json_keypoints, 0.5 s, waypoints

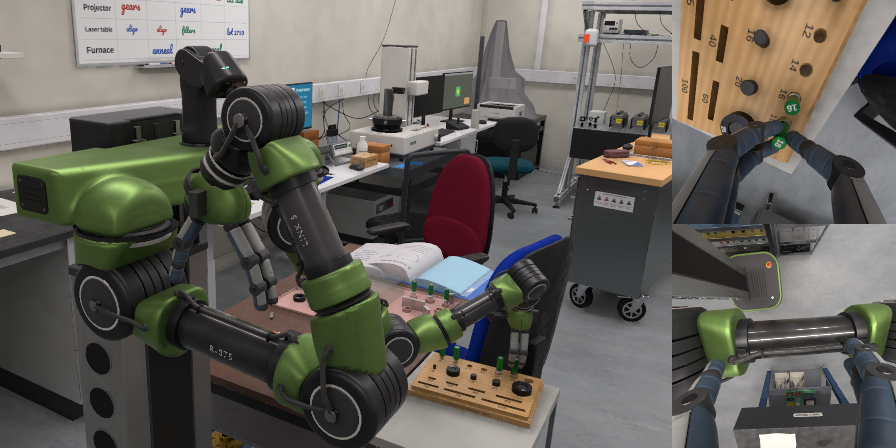R 252 -228 1261, 0 0 -100, 100 0 0, 126, tips 0 -75 146, 12 74 147, -12 74 147. L 486 624 811, 5 -11 -99, -29 95 -12, 3, tips 0 10 145, 12 -10 146, -12 -10 146. Base. Camera 745 -840 1586, -45 84 -29, 88 48 3
{"right": {"points": [251.8, -228.0, 1381.3, 178.6, -228.3, 1261.4, 324.7, -228.3, 1261.2], "thumb": [0.0, -74.8, 145.6], "index": [11.5, 73.6, 146.7], "middle": [-11.5, 73.6, 146.7]}, "left": {"points": [480.8, 637.5, 930.2, 482.9, 634.8, 809.7, 489.8, 612.6, 812.6], "thumb": [0.0, 10.3, 144.7], "index": [11.5, -10.0, 145.9], "middle": [-11.5, -10.4, 146.0]}, "base": [0.0, 0.0, 0.000]}

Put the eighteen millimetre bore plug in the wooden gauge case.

{"right": {"points": [251.9, -228.4, 1381.3, 178.7, -228.4, 1261.4, 324.8, -228.4, 1261.1]}, "left": {"points": [481.0, 637.4, 925.2, 483.7, 633.2, 804.9, 489.6, 614.2, 807.3], "thumb": [0.0, 1.8, 140.7], "index": [11.5, -3.7, 143.8], "middle": [-11.5, -1.9, 142.4]}, "base": [0.1, 0.0, 0.000]}
